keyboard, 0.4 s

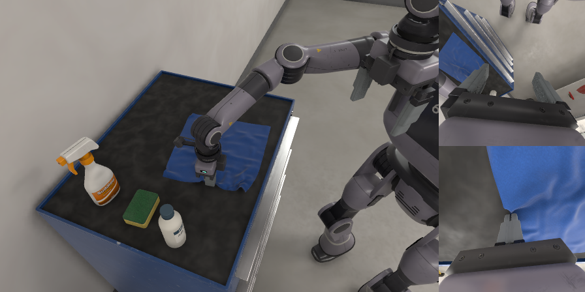R -48 712 492, -1 100 -1, 25 1 97, 2. L 282 367 405, 0 100 0, 39 0 -92, 94. Camera 1595, -2 75 66, 100 3 0

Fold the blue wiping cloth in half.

R> d1 r1 w4 x2
